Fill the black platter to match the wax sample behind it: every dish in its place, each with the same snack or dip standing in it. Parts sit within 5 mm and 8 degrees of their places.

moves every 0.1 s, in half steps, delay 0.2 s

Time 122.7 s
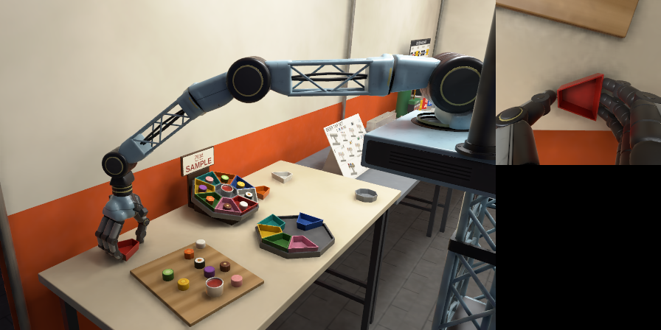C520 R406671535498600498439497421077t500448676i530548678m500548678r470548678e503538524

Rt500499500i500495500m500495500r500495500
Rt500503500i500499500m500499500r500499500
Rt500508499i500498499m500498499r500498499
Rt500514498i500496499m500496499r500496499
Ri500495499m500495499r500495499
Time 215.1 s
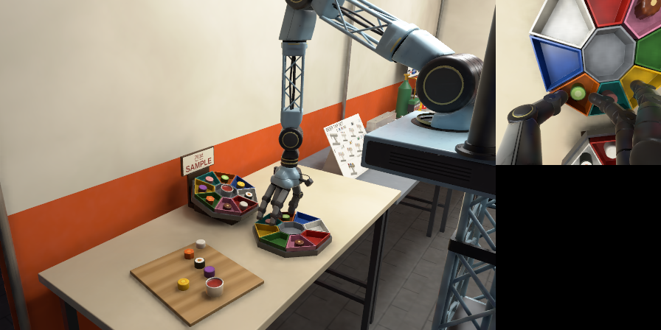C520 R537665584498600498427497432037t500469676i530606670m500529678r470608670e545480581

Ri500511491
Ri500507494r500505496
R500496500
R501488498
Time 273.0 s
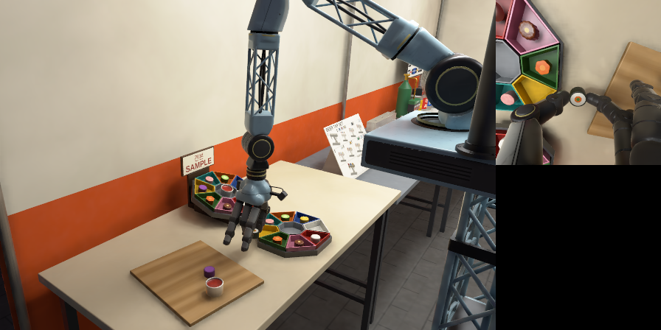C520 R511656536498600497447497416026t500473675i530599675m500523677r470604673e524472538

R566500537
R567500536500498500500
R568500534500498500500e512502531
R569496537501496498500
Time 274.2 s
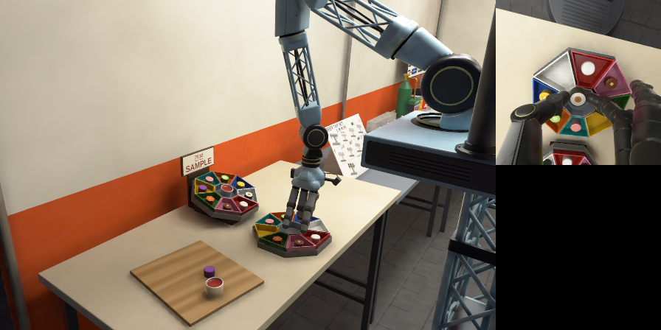C520 R555655561498600498453497412026t500473675i530599675m500523677r470604673e533473559

R523522512
R513518505501498498500
R505510503
R502504501
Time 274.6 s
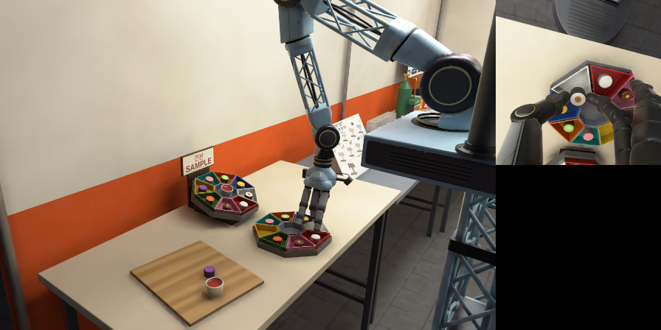C520 R563658565498600497453497412026t500473675i530599675m500523677r470604673e533478563

hold
hold
R500502500
R498506499
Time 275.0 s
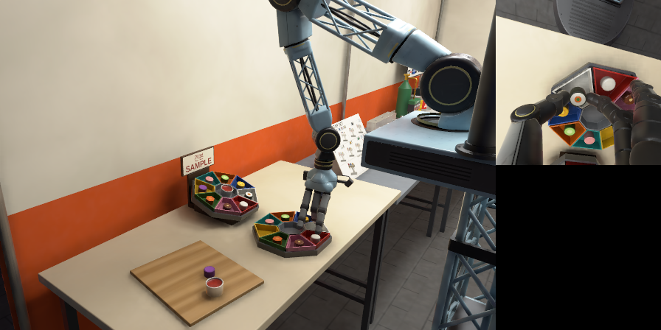C520 R564660565499600497454497411026t500473675i530599675m500523677r470604673e531480562

R498510499
R498512499
R497514501
R497514501
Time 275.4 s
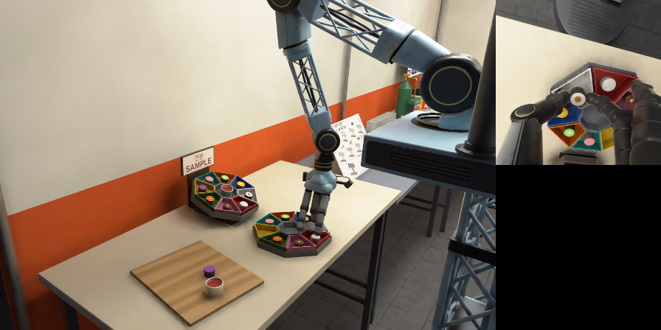C520 R563662565499600497454497411026t500473675i530599675m500523677r470605673e530482562

R497512501
hold
R499502502
hold
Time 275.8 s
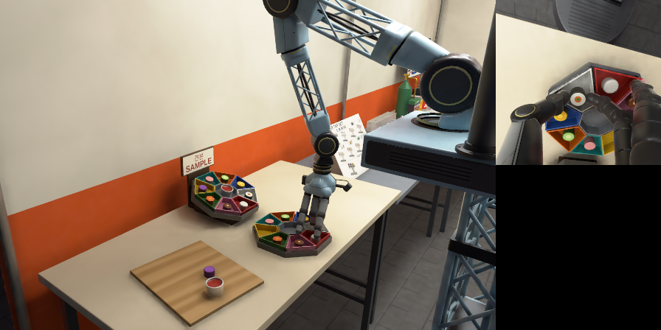C520 R563664565499600497454497411026t500473675i530599675m500523677r470605673e529485563

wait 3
Rt500503499m500494498r500502499
Rt500499500m500499500r500501500
Rm500501500
hold
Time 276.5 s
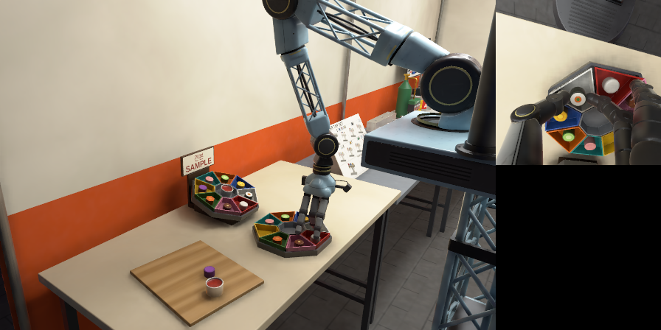C520 R563664565499600497454497411027t500473676i530599675m500523677r470605672e529485563

Rt500499500m500501500
Ri500502499m500502500r500502499
Rt500497500m500503500
hold
Ri500510494m500502500r500508494
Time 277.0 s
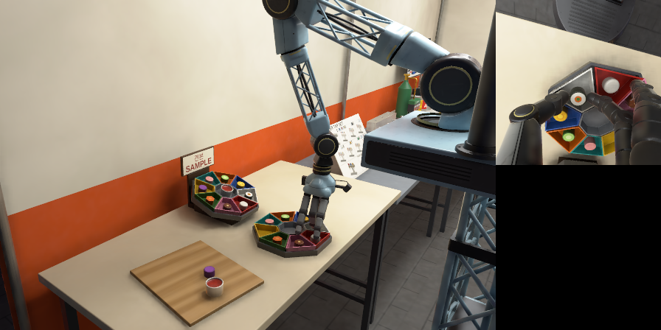C520 R563664565499600497454497411032t500471676i530600674m500526678r470605672e529485563

Ri500517489r500509493
Ri500518488m500501500r500510493
Ri500514489r500513490
Ri500506495m500501500r500510492
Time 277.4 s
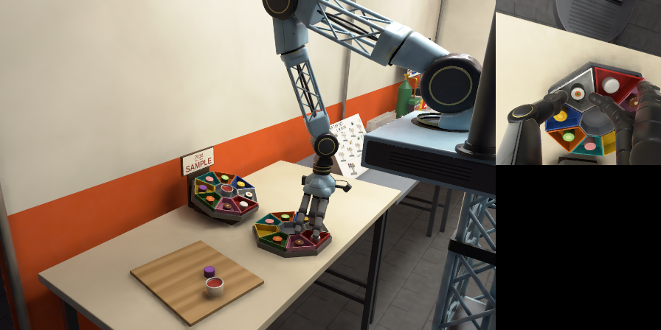C520 R563664565499600497454497411036t500469676i530615665m500528678r470614666e529485563

Ri500505496r500507494
Ri500505496
R500496500i500505496
R500488500i500503497
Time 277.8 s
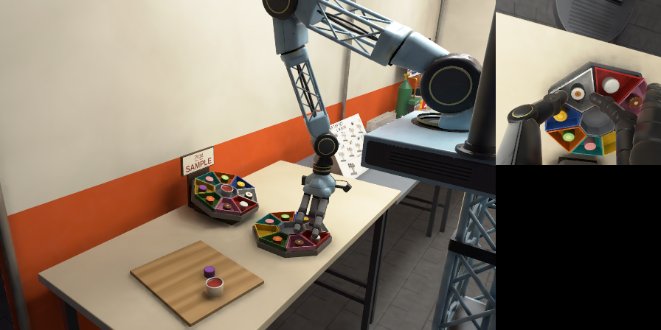C520 R563664565499600497454497411037t500469676i530621660m500529678r470624658e529485563

R497476498500502500500t500496500m500504500
R489468491t500494500m500506500
R475470480500506500500t500495500m500505500
R456480464500510500500
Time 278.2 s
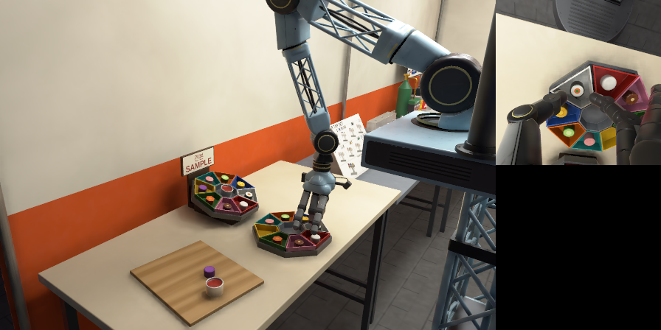C520 R562660565499600498453497412042t500466676i530624657m500532678r470624657e531479561

R444490457500514500500
R436498455500514500500
R435498456500514500500
R435496456500516500500
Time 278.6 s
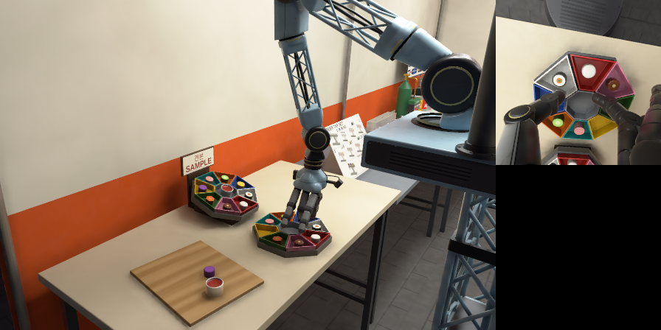C520 R552657557498600498446497416047t500464676i530624657m500534678r470624657e530475555

R434496454499516502500
R438496451497514501500
R440496452498514499500
R437496453500516500500
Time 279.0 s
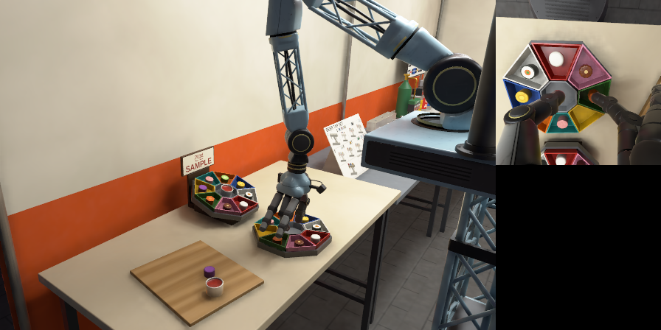C520 R536656546498600498436497424048t500463676i530624657m500534678r470624657e527472544

R432496454499516502500
R433496453499514502500
R434496454500514500500
R437498453500514500500
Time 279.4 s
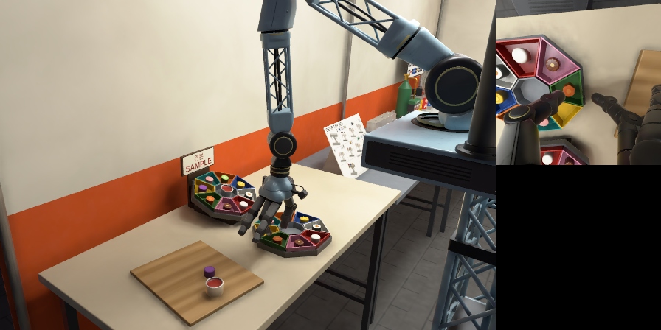C520 R522655536498600498427497432048t500463676i530624657m500534678r470624657e525471536

R440500452499516502500
R440498452499516502500
R440496452500514500500
R438498451500514500500
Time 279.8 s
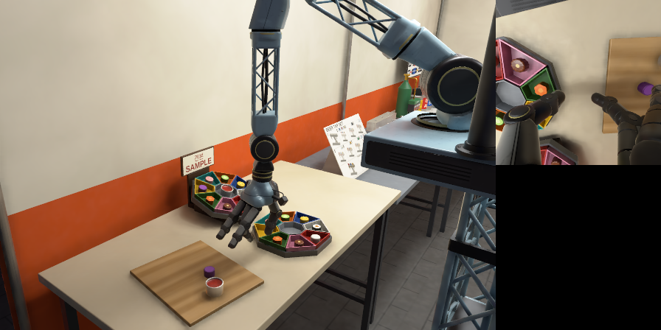C520 R508655525498600498419497441048t500463676i530624657m500534678r470624657e522471526

R437500453500514500500
R434498454499514502500
R434496451499516502500
R434498451500516500500
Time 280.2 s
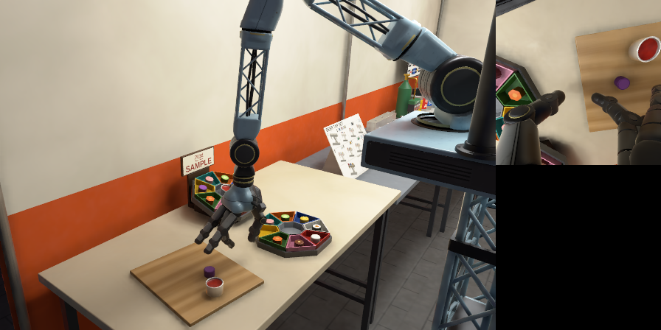C520 R496655516498600498414497449048t500463676i530624657m500534678r470624657e520472519

R434500454502514501500
R437506457501514503500
R447518464499512502500
R464536474500508500500
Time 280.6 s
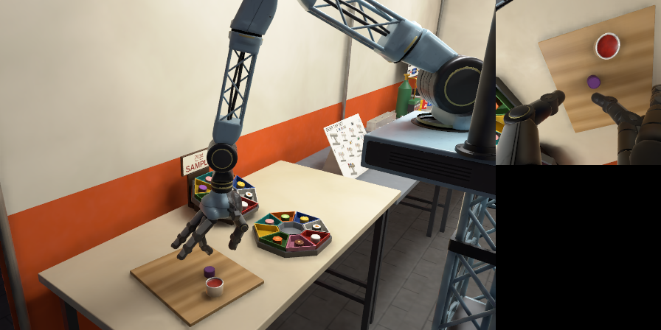C520 R481655505497600499409497460048t500463676i530624657m500534678r470624657e518475509

R480550486500504500500
R496556495
R502548501
R503532502
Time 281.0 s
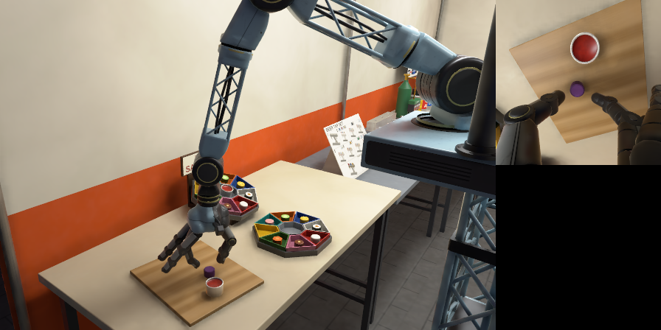C520 R474665500498600499406498465048t500463676i530624657m500534678r470624657e512486503

R502516501
hold
R502500501
hold
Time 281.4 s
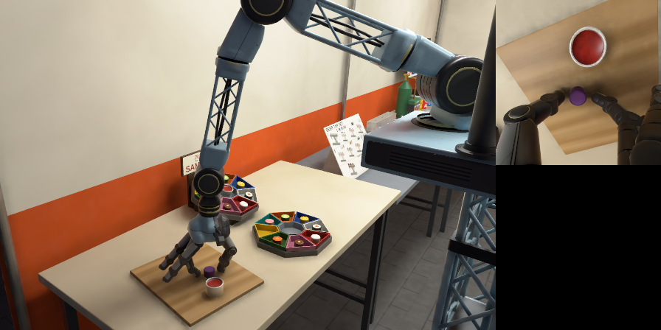C520 R475670501498600499406497465048t500463676i530624657m500534678r470624657e510490504

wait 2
Rt500503500m500497500
R501500498t500506500m500493500
Rt500510500m500490500
Rt500504500m500497500
Rt500503500i500498502m500495499r500499501
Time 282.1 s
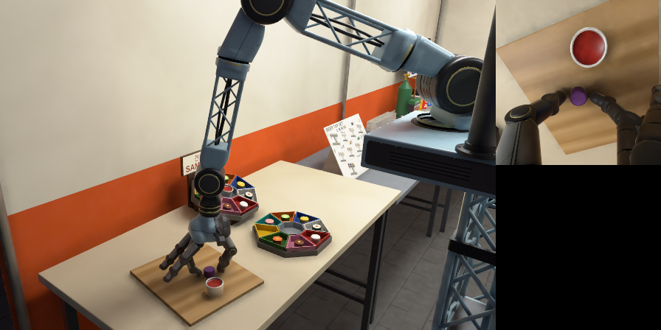C520 R475670500498600499406497465040t500467676i530624657m500530678r470624657e510490503

Rt500506498i500493506m500490497r500495504
Rt500508498i500493506m500488496r500491508
Ri500492506m500490497r500492507
Ri500492506r500492506
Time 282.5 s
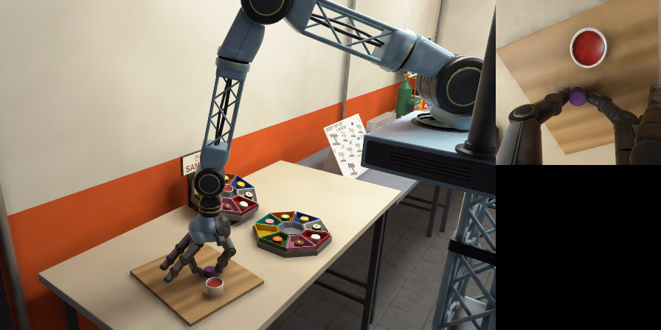C520 R475670500497600499406497465027t500472675i530619661m500523677r470620661e510490503

Rt500507499i500492506m500491498r500492506
Ri500492505r500493505
Ri500492505
Rt500507498i500492505m500489497
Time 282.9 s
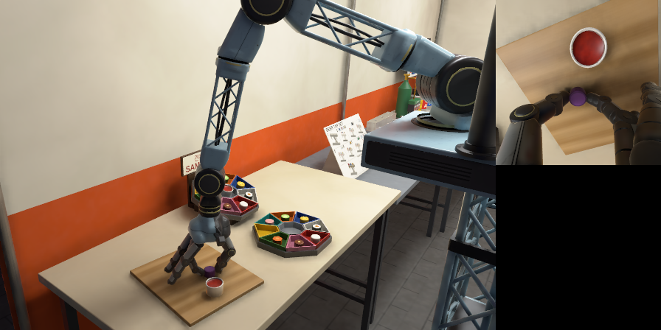C520 R475670500497600499406497465027t500473675i530610668m500523677r470608670e510490503

Ri500492505
Ri500492504
hold
hold
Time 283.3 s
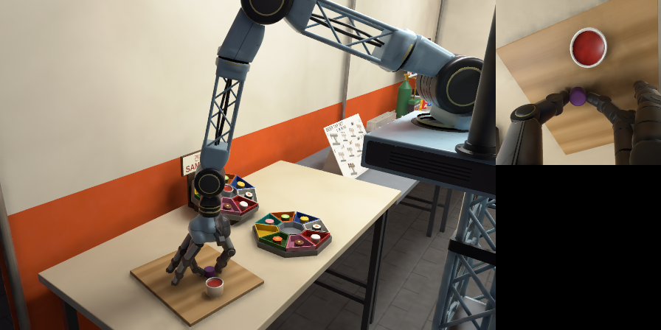C520 R475670500497600499406497465026t500473676i530602673m500523677r470606671e510490503

R500490500i500496501
R500478500
R502462501
R508452507
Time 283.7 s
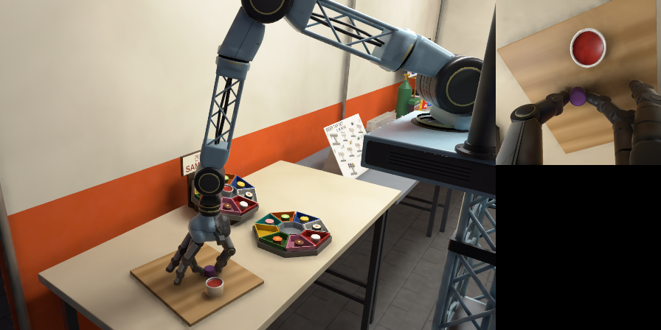C520 R475667500497600499406497465026t500473676i530595676m500523677r470606671e511488503

R519456523500502500500
R529468541500506500500
R540484554500506500500
R546496560500506500500
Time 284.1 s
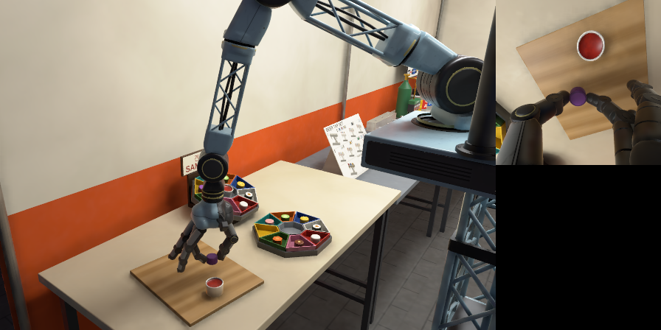C520 R479658505497600499406497467026t500473676i530594676m500523677r470606671e515479507

R546500563500508500500
R548498564499508497500
R550496565499506497500
R549494567500508500500
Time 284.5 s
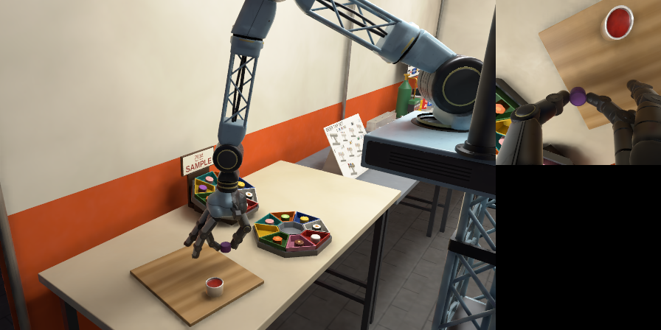C520 R487658517497600499404497471026t500473676i530594676m500523677r470606671e517477515

R550492568500508500500
R553492567500506500500
R551494566500506500500
R550496565501508498500
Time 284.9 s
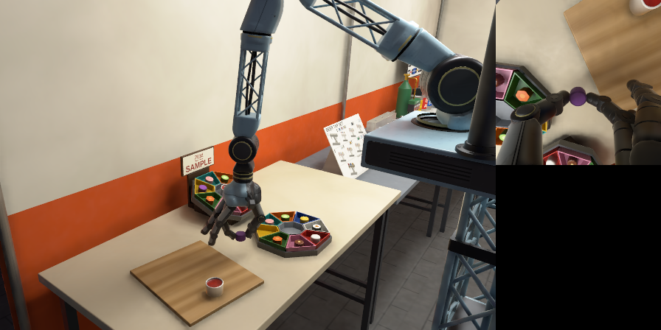C520 R498656531497600499403497476026t500473676i530594676m500523677r470606672e521474528

R549496562501508498500
R549496562500508500500
R550498565500508500500
R545502564500506500500
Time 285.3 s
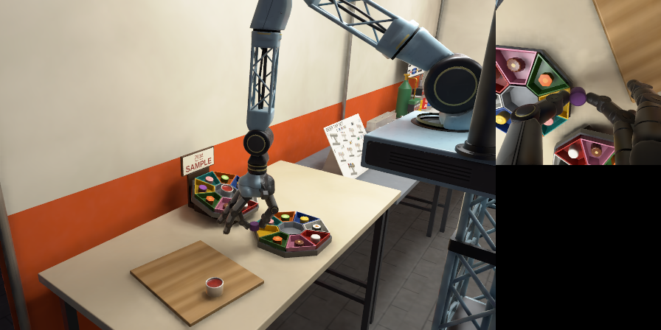C520 R511656547497600499402497483026t500473676i530594676m500523677r470606672e527472544

R534510548501504498500
R521518531501504498500
R510520515
R503518507
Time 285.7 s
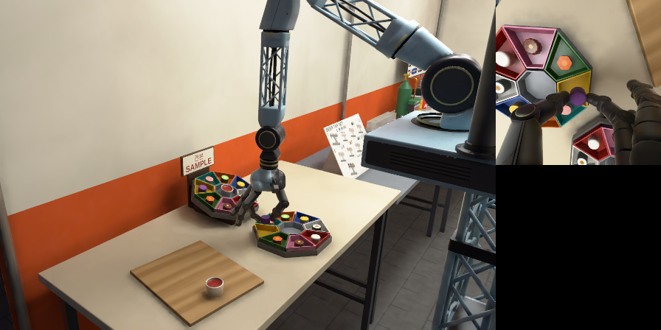C520 R518657557497600500401497486026t500473676i530594676m500523677r470606672e531472553

hold
R500502500
hold
hold
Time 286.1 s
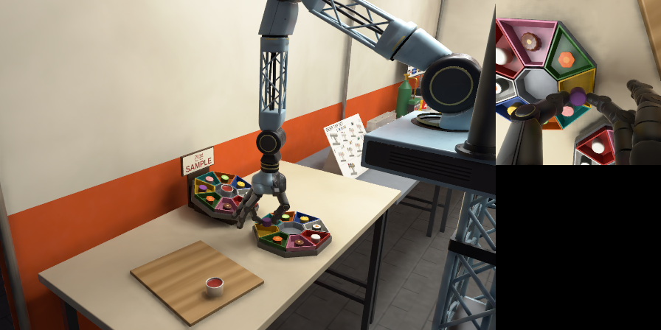C520 R519660559497600500401497487026t500473676i530594676m500523677r470606672e530476555

R500502500
R498504499
R498508499
R500512500
R500514500499500502500
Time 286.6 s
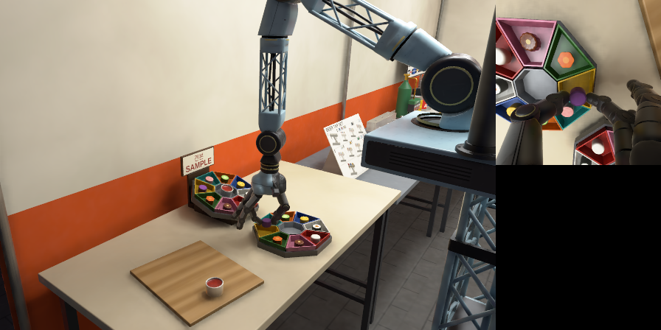C520 R518661559497600500401497487026t500473676i530594676m500523677r470606672e529477555

R498514499
R500510500
R500506500
hold
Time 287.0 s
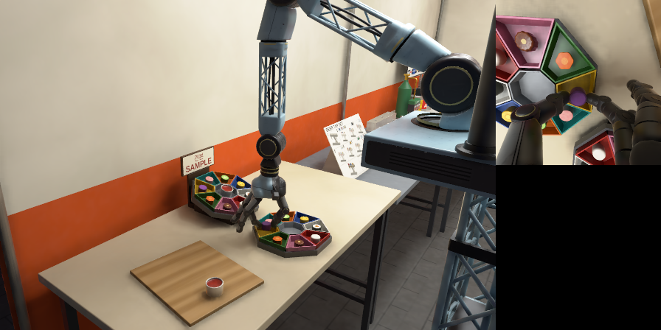C520 R518664559497600499401497487026t500473676i530594676m500523677r470606672e528479556

hold
hold
R500500500
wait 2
Rt500503499m500495498r500501499
Rt500501500m500499500r500501500
Rt500499500m500501500r500501500
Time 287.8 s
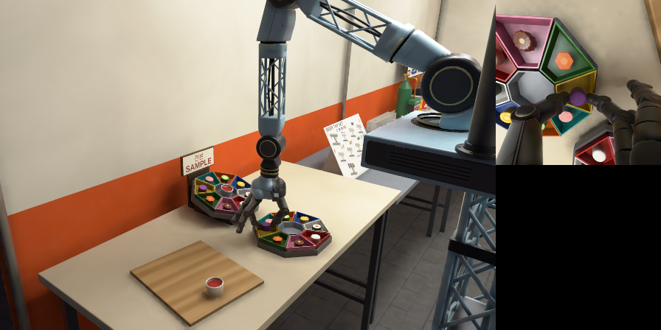C520 R518664559497600499401497487027t500473676i530594676m500523677r470605672e528480557

Rt500499500
Rt500499500m500501500
Rt500498500i500502499m500501500r500501500
Rt500497500m500503500
hold
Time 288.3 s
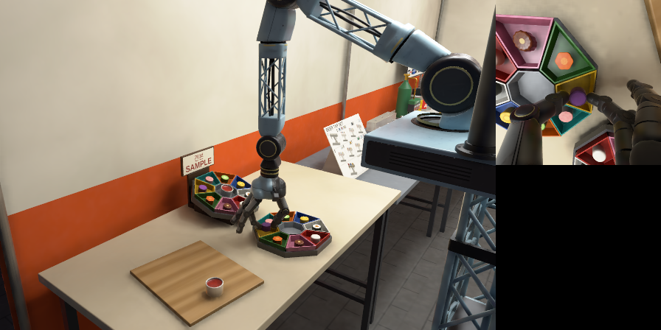C520 R518664559497600499401497487030t500472676i530594676m500525678r470606672e528480557

Rt500499500i500512494r500509494
Ri500519489m500502500r500513491
Rr500512491
Ri500517489r500510492
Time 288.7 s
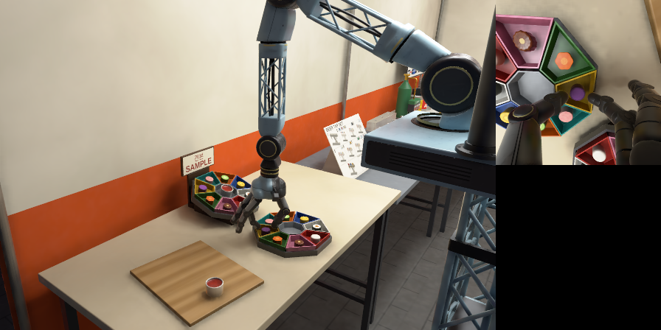C520 R518664559497600499401497487035t500469676i530601673m500528678r470611668e528480557

Ri500512491r500505496
Ri500508494r500505496
Ri500503497r500503497
R500496500i500505496
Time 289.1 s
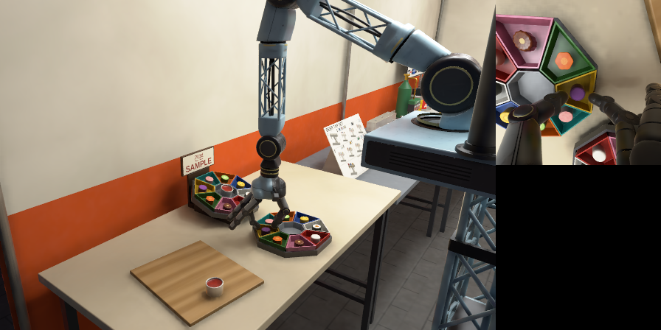C520 R518664559497600499401497487036t500469676i530622660m500529678r470621660e528480557

R500490500r500503497
R499478497t500496500m500504500r500505496
R495468492t500493500i500501499m500507500
R488466477500502500500t500490500m500510500r500503497
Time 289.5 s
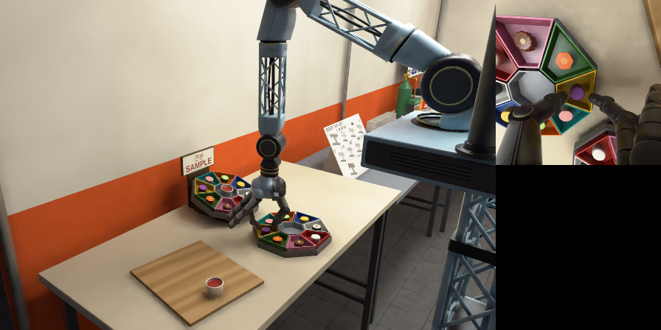C520 R518663558497600499401497487036t500469676i530624658m500529678r470621660e529477556

R480474455t500488500m500511500
R472484441501502498500m500509500
R471492436501504498500
R469496435
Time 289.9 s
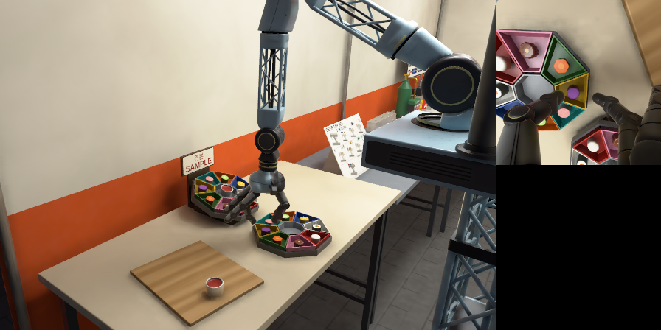C520 R515656552497600499401497488057t500459676i530625657m500540678r470625657e528472547

R469496435500502500500m500501500
R468494432500502500500t500499500
R465494430500504500500
R464494432
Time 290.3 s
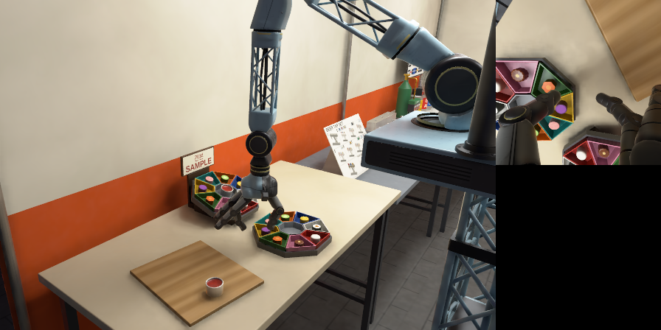C520 R509656539497600500401497490065t500455676i530625657m500543678r470625657e524471536

R466494433499502502500
R468494432
R468496432500502500500
R467498431500504500500
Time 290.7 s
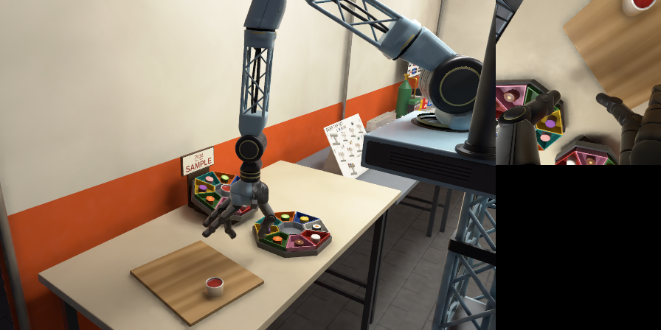C520 R500654522497600500400497493065t500455676i530625657m500543678r470625657e521471518

R465500430
R467498431500502500500
R467498431500504500500
R469498430
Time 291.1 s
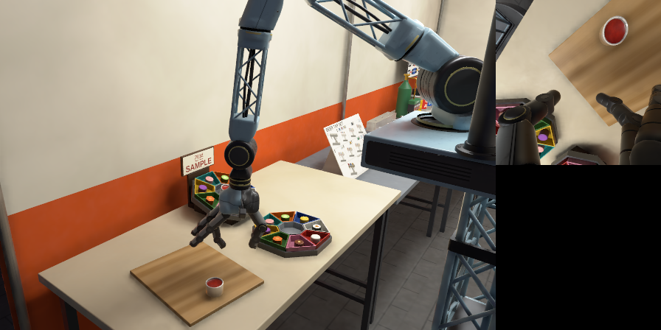C520 R494654509497600500400497495065t500455676i530625657m500543678r470625657e519471507

R468494429499502502500
R468494432499502502500
R469496435500502500500
R475508445500502500500
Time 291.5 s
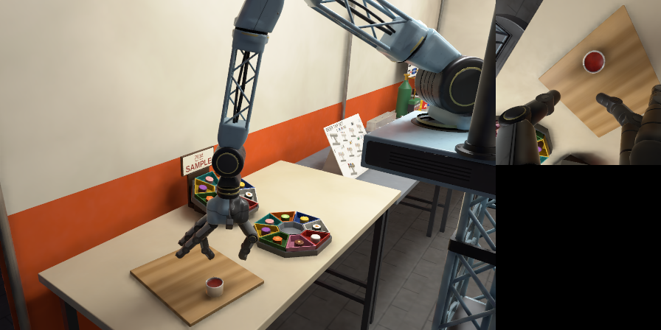C520 R486653491497600500400497497065t500455676i530625657m500543678r470625657e520472490

R482526464500502500500
R488542481
R493552491
R499550497
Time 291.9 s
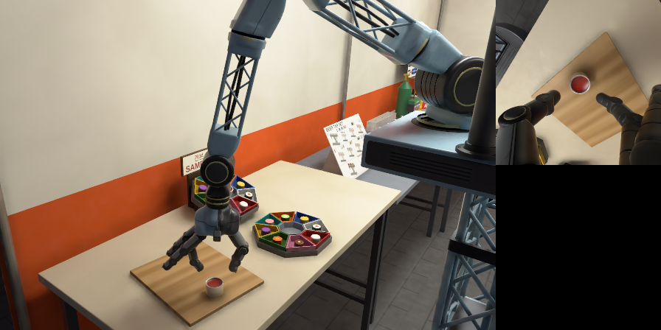C520 R481656481498600500400498499065t500455676i530625657m500543678r470625657e517478482

R503536499
R502518501
hold
hold
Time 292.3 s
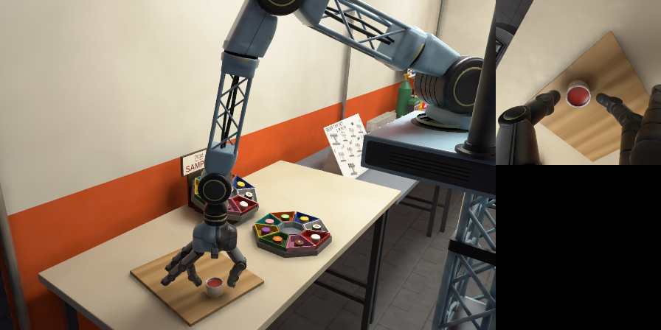C520 R480665480498600500400498499065t500455676i530625657m500543678r470625657e514485482

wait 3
Rt500504500m500497500
R500500500t500507500m500493500
Rt500510500m500490500
Rt500507500m500493500
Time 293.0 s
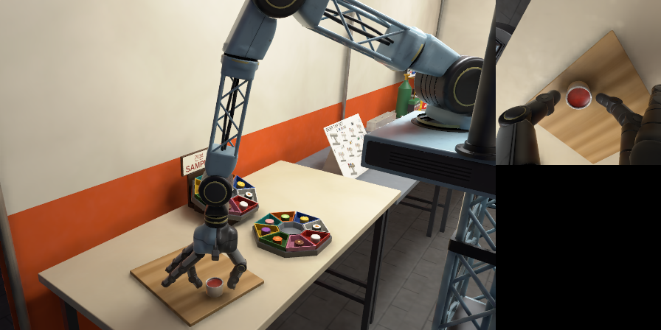C520 R480666480497600500400497499060t500457676i530625657m500541678r470625657e514486482

Rt500504499i500498501m500495499r500498502
Rt500501500i500500499m500499500r500500501
Rt500504500i500501499m500497500
Rt500502500i500501499
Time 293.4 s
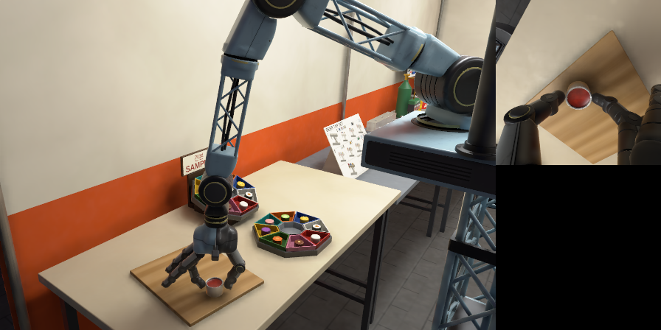C520 R480666480497600500400497499047t500464676i530623658m500534678r470624657e514486482

Rt500505499i500498502m500493499r500498502
Rt500507498i500493506m500489497r500494505
Ri500493506m500489497r500490508
Rt500508498i500492506m500488497
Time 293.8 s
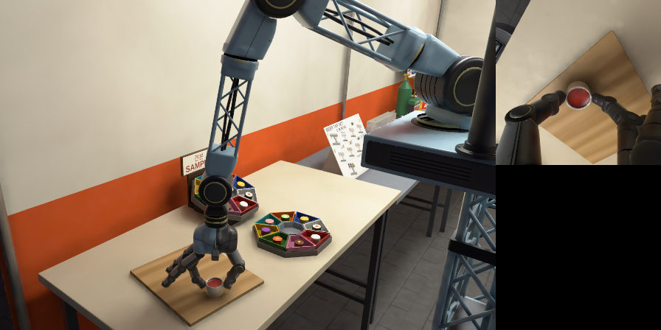C520 R480666480497600500400497499043t500466676i530622659m500532678r470622659e514486482

Ri500492506r500492506
Ri500492506r500492505
Ri500492505r500492505
R500496500i500492505r500492505
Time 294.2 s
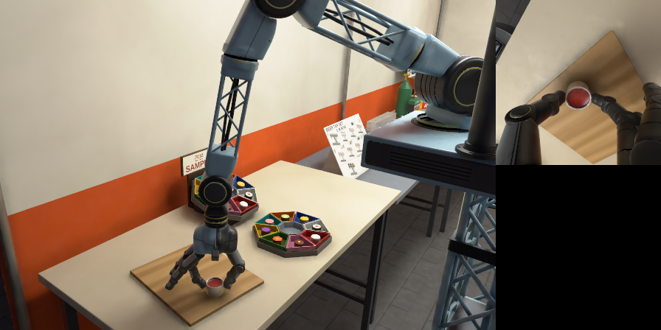C520 R480666480497600500400497499042t500466675i530613666m500532678r470611668e514486482

R500490500i500492505r500492505
R500478500i500492505r500493504
R502462501i500492504
R508458507i500493504
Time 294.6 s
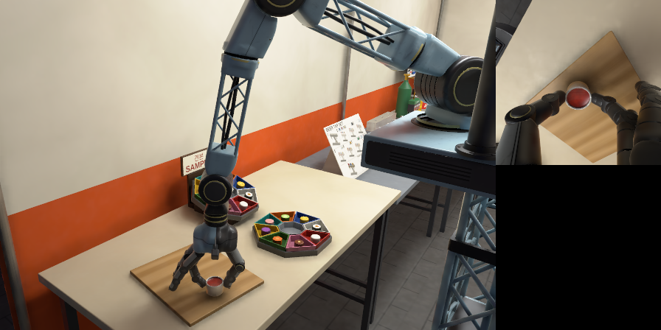C520 R480664480497600500400497499042t500466675i530603672m500532678r470602674e515484482

R513462517500502500500i500494503r500498501
R524476531500504500500
R534486541500504500500
R540494550500504500500
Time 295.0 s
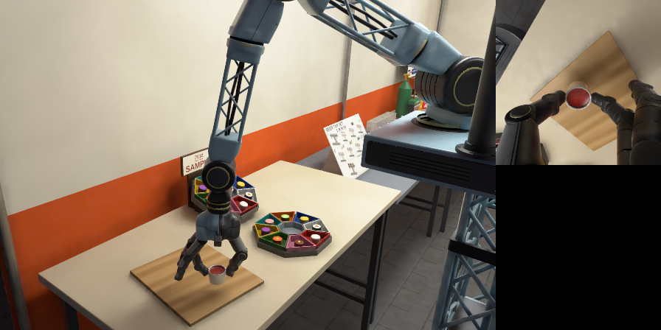C520 R482657483497600500400497500042t500466675i530596676m500532678r470599675e518478484

R536496552500504500500
R535496554499504497500
R536496552499504497500
R539498551500506500500
